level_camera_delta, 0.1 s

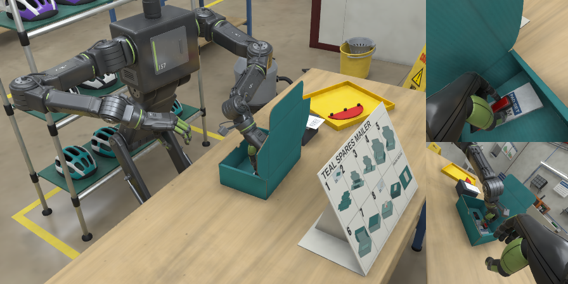R -159 727 1109, 34 94 6, 92 -35 18, 42, tips 15 18 124, 20 75 125, 4 75 125, -13 76 122, -27 78 109. L 101 877 1148, 0 100 0, -83 0 56, 12, tips 16 -27 124, 15 -63 125, 6 -45 62, -10 -42 56, -22 -42 51. Base. Camera 1768, -4 55 83, 100 7 0

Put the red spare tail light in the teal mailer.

R500500500500500500501t500500500i500500500m500500500r500500500l500499500 L496463501500500500509t500509500i500490500m500500502r500501502l500501501 B500500500
